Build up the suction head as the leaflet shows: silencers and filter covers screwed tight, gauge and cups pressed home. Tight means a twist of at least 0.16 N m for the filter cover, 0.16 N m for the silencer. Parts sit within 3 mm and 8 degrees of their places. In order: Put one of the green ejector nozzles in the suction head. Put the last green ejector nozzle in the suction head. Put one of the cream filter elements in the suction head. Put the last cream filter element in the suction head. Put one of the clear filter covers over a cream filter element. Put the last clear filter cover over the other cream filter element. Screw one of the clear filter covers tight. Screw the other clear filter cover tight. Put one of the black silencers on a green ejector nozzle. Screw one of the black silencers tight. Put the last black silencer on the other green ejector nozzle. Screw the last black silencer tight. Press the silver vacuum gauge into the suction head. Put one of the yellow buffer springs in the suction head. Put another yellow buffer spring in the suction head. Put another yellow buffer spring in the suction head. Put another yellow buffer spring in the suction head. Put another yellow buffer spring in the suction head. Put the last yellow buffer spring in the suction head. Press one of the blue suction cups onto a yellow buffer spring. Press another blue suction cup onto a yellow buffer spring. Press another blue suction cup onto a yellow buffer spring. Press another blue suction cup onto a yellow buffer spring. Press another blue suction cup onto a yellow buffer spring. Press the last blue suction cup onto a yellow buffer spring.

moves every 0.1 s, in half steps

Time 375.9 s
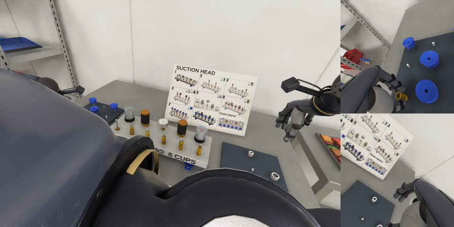C534 R593572340500600500533500594052t515513624i524580626m506580626r490540566l479539560e588535237 L386616402500600500535500406011t515467625i524442626m507440625r490459566l479461559e331538336

L500498500t500498499i499502499m500501500
L500488500t500493498i499503498m499502499r500500499
L500476500t501488496i499505498m499503498r500500497l500500497
L501460497i499505498m500504498
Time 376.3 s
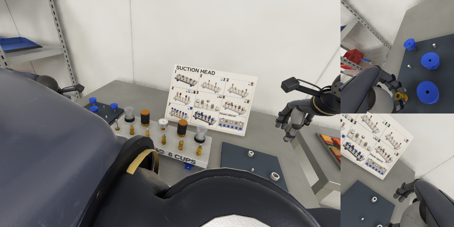C534 R593572340500600500533500594052t515513624i524580626m506580626r490540566l479539560e588535237 L386613402500600500535500406008t515465624i524443626m506441625r490459565l479460558e331538335

L501452497i499506498m500505498r500500497
L500458500t501491497r500500497l501499498
L500470500l501499498
R500500500 L500484500i498506498r500500497l500499498
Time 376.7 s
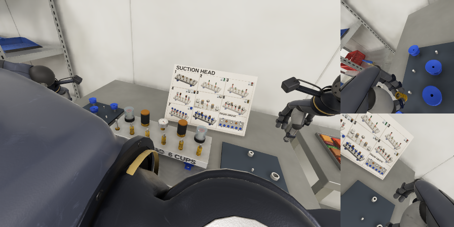C534 R593572340500600500533500594052t515513624i524580626m506580626r490540566l479539560e588535237 L386605401500600500535500406007t515465624i524443626m506441625r490459561l479460555e329537333

hold
Lr500499497l500500498
hold
L500498500r500499498l500499498
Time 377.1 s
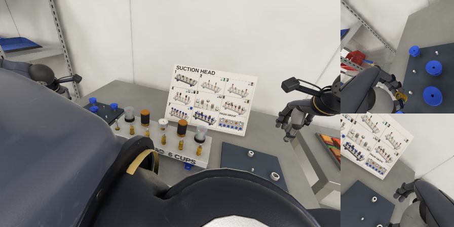C534 R593572340500600500533500594052t515513624i524580626m506580626r490540566l479539560e588535237 L386604401500600500535500406008t515465624i524443626m506441625r490459558l479459552e329537333

L508486498500504500500
L523472493500512500500r499499498
L548460480500534500500
L574454468500556500500
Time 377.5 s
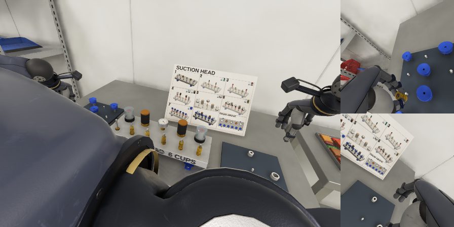C534 R593572340500600500533500594052t515513624i524580626m506580626r490540566l479539560e588535237 L393598398500600500518500402008t515465624i524443626m506441625r490458556l478458551e329536332

L586456462500566500500
L589462463500568500500
L593468462499568498500
L594472459497568499500e516484524
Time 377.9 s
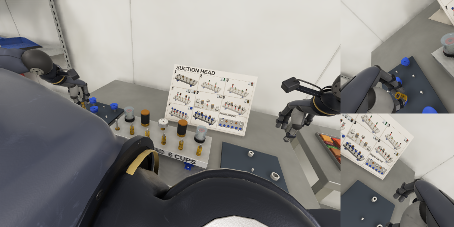C534 R593572340500600500533500594052t515513624i524580626m506580626r490540566l479539560e588535237 L413590390500600500468500405008t515465624i524443626m506441625r490458556l478458551e330535334

L594472459499570498500e523480532
L595472463499570498500e528476539
L598476464499568498500
L598482464499568498500
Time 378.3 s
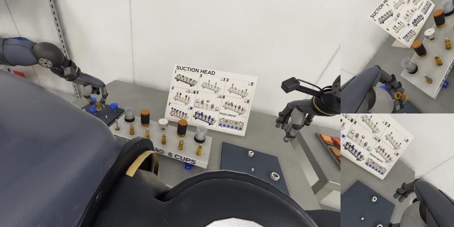C534 R593572340500600500533500594052t515513624i524580626m506580626r490540566l479539560e588535237 L434584381500600500425500434008t515465624i524443626m506441625r490458556l478458551e336530343

L595492463500566500500
L586504466500558500500
L558516477497538499500
L529524491
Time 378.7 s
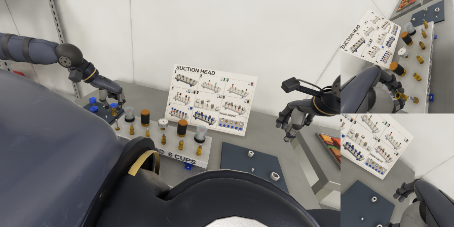C534 R593572340500600500533500594052t515513624i524580626m506580626r490540566l479539560e588535237 L449586375499600500407499465008t515465624i524443626m506441625r490458556l478458551e347528354

L508520498499502498500
L499512498
L499508498
L500506500
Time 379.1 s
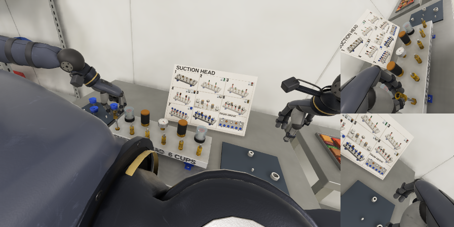C534 R592572340500600500533500594052t515513624i524580626m506580626r490540566l479539560e588535237 L450588375500600500407500465008t515465624i524443626m506441625r490458556l478458551e348529355

hold
L501500502
hold
hold
L499502498501500497500
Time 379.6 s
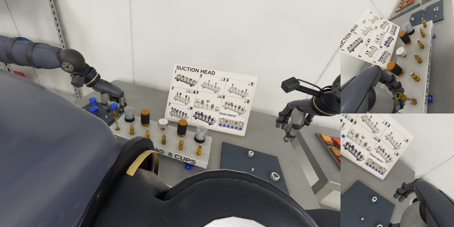C534 R593572340500600500533500594052t515513624i524580626m506580626r490540566l479539560e588535237 L450589375500600500407500464008t515465624i524443626m506441625r490458556l478458551e348529355

L499504496503500495500
L497506497501500496500
L498506501
L500506500
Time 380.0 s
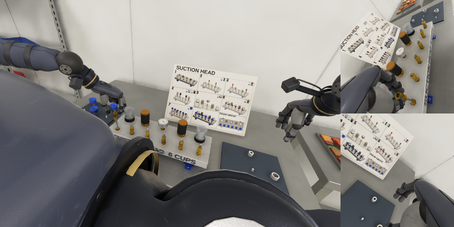C534 R593572340500600500533500594052t515513624i524580626m506580626r490540566l479539560e588535237 L449590375503600500407503464008t515465624i524443626m506441625r490458556l478458551e347530354

L502508499
L500508500
L498508501
L498506501
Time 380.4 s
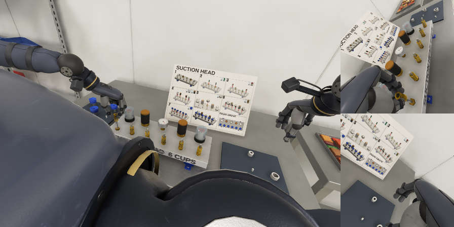C534 R593572340500600500533500594052t515513624i524580626m506580626r490540566l479539560e588535237 L450591375503600500407502465008t515465624i524443626m506441625r490458556l478458551e347531354

hold
hold
hold
L500508500
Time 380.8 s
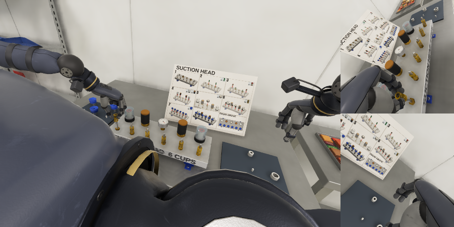C534 R593572340500600500533500594052t515513624i524580626m506580626r490540566l479539560e588535237 L449592375503600500407503464008t515465624i524443626m506441625r490458556l478458551e347531354

L500520500e503498503
L500534500
L500540500
L499536498
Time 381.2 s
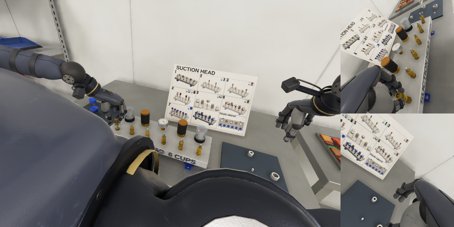C534 R593572340500600500533500594052t515513624i524580626m506580626r490540566l479539560e588535237 L450597375503600500407503464008t515465624i524443626m506441625r490458556l478458551e348533355

L497526499t501493498i499505498m500504498r500499500
Lt500498499i500502499m500501499
L500502500t500501500i500499500m500499500r500501500
Lt500502500i500498500m500498500r500501500
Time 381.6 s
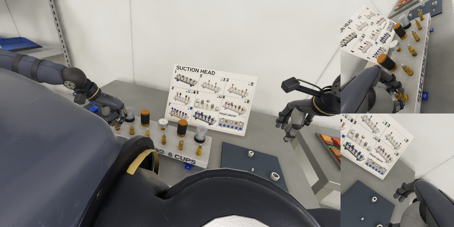C534 R593572340500600500533500594052t515513624i524580626m506580626r490540566l479539560e588535237 L449602375503600500407503464009t515466624i524443625m506441625r490458556l478458551e348534356

Lt500503500i500496500m500497500
Lt500504500i500496500m500496500
Lt500505500i500492500m500495500r500500503l500501501
Li500494500r500501504l501503503
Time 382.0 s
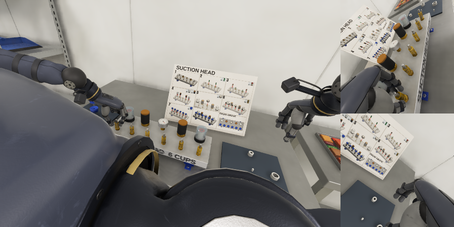C534 R593572340500600500533500594052t515513624i524580626m506580626r490540566l479539560e588535237 L449602375503600500407503464019t515470624i524437626m506436625r490458557l478459552e348534356

Lr500501507l501502505
Ll500501503
Lr500500504l500500502
Ll500500502
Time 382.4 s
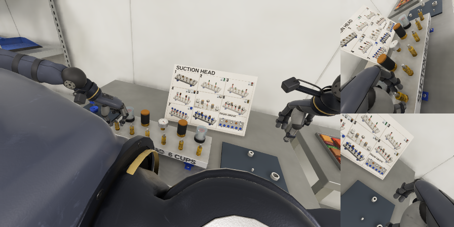C534 R593572340500600500533500594052t515513624i524580626m506580626r490540566l479539560e588535237 L449602375503600500407503464024t515472624i524433625m506434625r490460563l478461556e348534356

L500496500r500500502
L502480499
L502462499t500505500i499496500m500495500l501500502
L500440506t500513500i499488500m500487500
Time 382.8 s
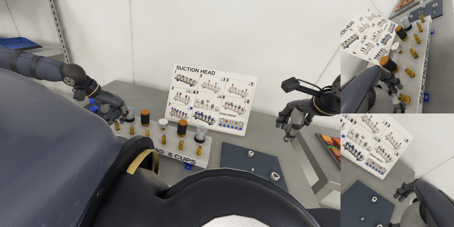C534 R593572340500600500533500594052t515513624i524580626m506580626r490540566l479539560e588535237 L450597375503600500407503464026t515473624i524432625m506433625r490460566l478461558e348533355

L494428521500498500500i500489500
L483444552500486500500
L472470581501472502500
L464494598499464503500e500494500
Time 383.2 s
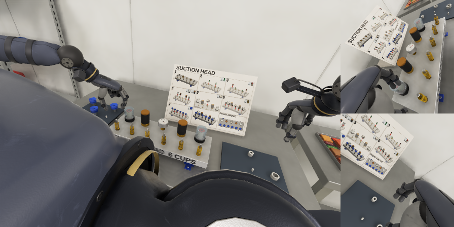C534 R593572340500600500533500594052t515513624i524580626m506580626r490540566l479539560e588535237 L446586385502600501411502455049t514485624i524422626m506421625r490460566l479461559e346529354

L461510601498462501500e503498503
L463520600500462500500e509502508
L464528598501464502500e515506514
L466536595501464502500e523508520
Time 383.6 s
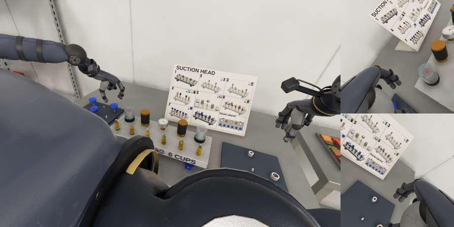C534 R593572340500600500533500594052t515513624i524580626m506580626r490540566l479539560e588535237 L438590407501600500427501432049t515485624i524421626m506421625r490460566l479461559e348529355

L464546591501462502500
L465556585501462502500
L469560573501466502500
L481554546501478502500
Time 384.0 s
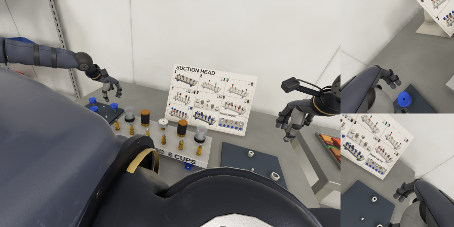C534 R593572340500600500533500594052t515513624i524580626m506580626r490540566l479539560e588535237 L432599424500600499445500416049t515485624i524421626m506421625r490460566l479461559e354533360

L492542520
L497524505
hold
L499500498502500499500
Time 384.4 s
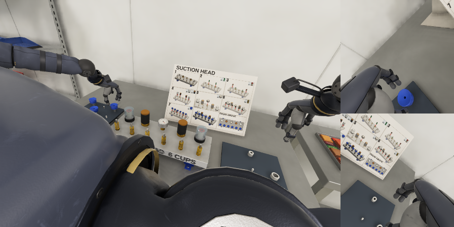C534 R593572340500600500533500594052t515513624i524580626m506580626r490540566l479539560e588535237 L430607428500600499451499413049t515485624i524421626m506421625r490460566l479461559e356535361

hold
L500500500
L500502500
L501514502
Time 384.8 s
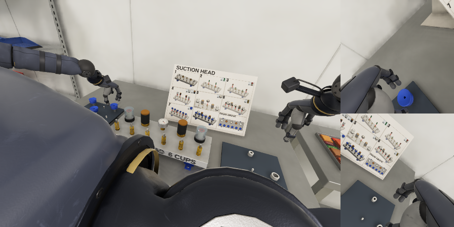C534 R593572340500600500533500594052t515513624i524580626m506580626r490540566l479539560e588535237 L430607428500600500451500413049t515485624i524421626m506421625r490460566l479461559e355536361

L501528502
L501536502
L500532500e508508506
L502518499
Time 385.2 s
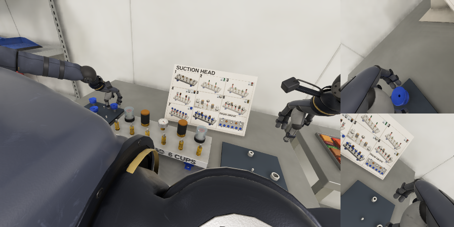C534 R593572340500600500533500594052t515513624i524580626m506580626r490540566l479539560e588535237 L430614428500600500451500413049t515485624i524421626m506421625r490460566l479461559e357538362

L500506500
hold
Lt500495500i500505500m500504500
Lt500494500
Li500505500m500505500
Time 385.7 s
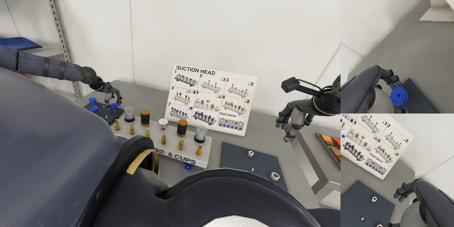C534 R593572340500600500533500594052t515513624i524580626m506580626r490540566l479539560e588535237 L430614428500600500451500413042t515482624i524425626m506424625r490460566l479461559e357538362

Lt500496500i500506500m500504500
Lt500497500i500506500m500504500
Lt500497500i500506500m500504500
Lt500497500i500506499m500504500
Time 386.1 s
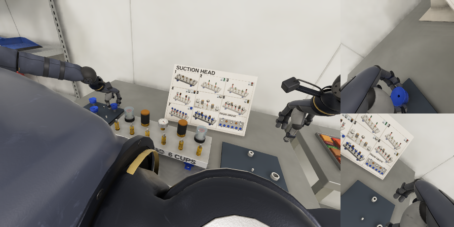C534 R593572340500600500533500594052t515513624i524580626m506580626r490540566l479539560e588535237 L430614428500600500451500413033t515479624i524431626m506429625r490460566l479461559e357538362

Lt500501500i500500499m500504500
L500498500m500504500
L501488497t501496500i499502500m500501500
L501474497t501488498i499507499m500503499r500500498l500500499
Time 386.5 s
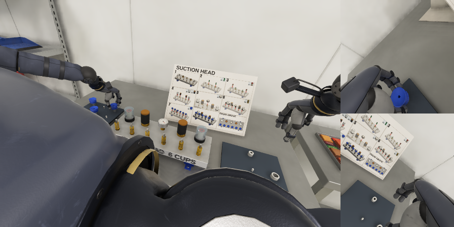C534 R593572340500600500533500594052t515513624i524580626m506580626r490540566l479539560e588535237 L430613428500600500451500413033t515480624i524431625m506432625r490460566l479461559e357538362

L499460498t501487497r500500497l500500497
L498450501t501486497i499507498m500505498
L498456501i499508498m500506497r500500497l501499497
L498470501r500500497
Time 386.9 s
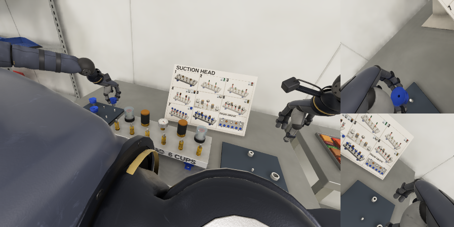C534 R593572340500600500533500594052t515513624i524580626m506580626r490540566l479539560e588535237 L430605428500600500451500413030t515477624i524432625m506432625r490460563l479461557e355535361

L500484500m500505498l501499498
Lr500500497l500500498
hold
Lr500499497l500500498
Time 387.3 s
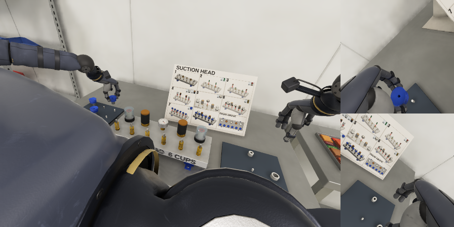C534 R593572340500600500533500594052t515513624i524580626m506580626r490540566l479539560e588535237 L430602428500600500451500413030t515477624i524432625m506432625r490460559l479460554e355534361

L500498500
L504484499
L512464492r500499498l500499499e499480498
L534446474500504500500e504472501
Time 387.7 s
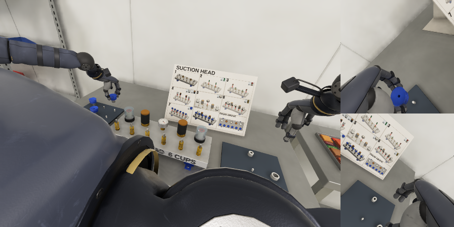C534 R593572340500600500533500594052t515513624i524580626m506580626r490540566l479539560e588535237 L431598428500600500451500413030t515477624i524432625m506432625r490459557l479459552e355532360

L557436454500508500500e512468505
L572442443500510500500
L579454439498512501500t501486497i498508498r499499499l500499499
L584464435498514501500t501487497
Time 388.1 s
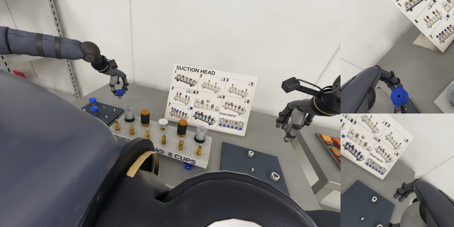C534 R593572340500600500533500594052t515513624i524580626m506580626r490540566l479539560e588536237 L445586416500600500445500417030t515477624i524432625m506432625r490458556l478458551e359526362

L587468432500514500500t501485497i499509498m500506499
L587472432500512500500t501486497e549476522
R500500500 L587476432500512500500t501484497m500507498e558476523
L587478432500514500500t502483496i498510497e562478522
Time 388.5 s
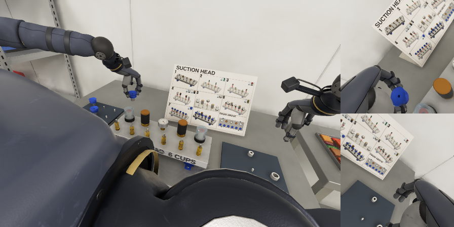C534 R593572340500600500533500594052t515513624i524580626m506580626r490540566l479539560e588535237 L462581403500600500438500422030t514477624i524433625m506432625r490457555l478458551e370522367

L587482432498514501500t502486497i498508498m500506498e566480521
L585484432498514501500t502487497m500505498e573482518
L587488430499512498500e575486516
L587490430499512498500e578488513
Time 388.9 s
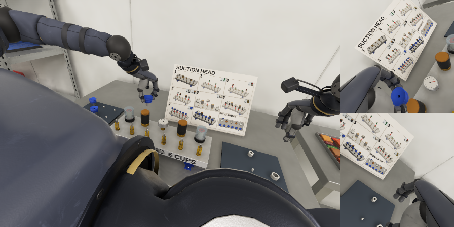C534 R593572340500600500533500594052t515513624i524580626m506580626r490540566l479539560e588535237 L481577388499600500430499428030t515477624i524433625m506432625r490457555l478458551e385518371

L587492432500514500500e587490510
L588494434500514500500e590490505
L589498431499512498500e590492500
L587500432499512498500
